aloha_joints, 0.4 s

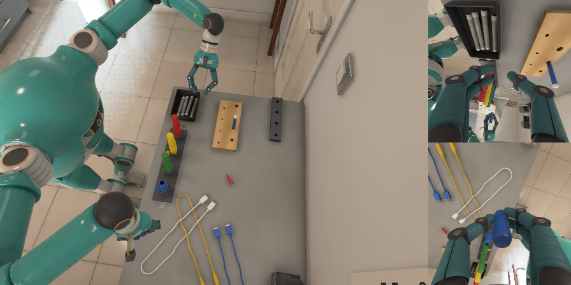R joints 125 99 -70 112 113 -103 -155, 439 -337 192, 0 0 -100, -94 -34 0, 16, tips 0 -16 145, 12 15 145, -12 18 146. L joints 117 87 -76 99 -48 78 34, 499 210 134, -12 -52 -84, 99 -6 -11, 25, tips 0 22 146, 12 -21 147, -12 -20 146. Torso joints 330. Base. Camera 639 -433 948, -6 46 -89, 99 15 2
[2.034, 1.526, -1.333, 1.727, -0.839, 1.361, 0.595, 0.20, 0.000, 0.022, 0.146, 0.012, -0.021, 0.147, -0.012, -0.020, 0.146, 2.187, 1.733, -1.215, 1.956, 1.965, -1.804, -2.703, 0.12, 0.000, -0.016, 0.145, 0.012, 0.015, 0.145, -0.012, 0.018, 0.146, 0.330, 0.000, 0.000, 0.000]

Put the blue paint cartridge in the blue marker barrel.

[2.227, 1.103, -1.408, 1.314, -1.077, 1.615, 0.723, 0.20, 0.000, 0.022, 0.146, 0.012, -0.021, 0.147, -0.012, -0.020, 0.146, 2.189, 1.734, -1.213, 1.955, 1.968, -1.807, -2.703, 0.00, 0.000, -0.001, 0.139, 0.012, 0.008, 0.143, -0.012, 0.000, 0.138, 0.329, 0.000, 0.000, 0.000]
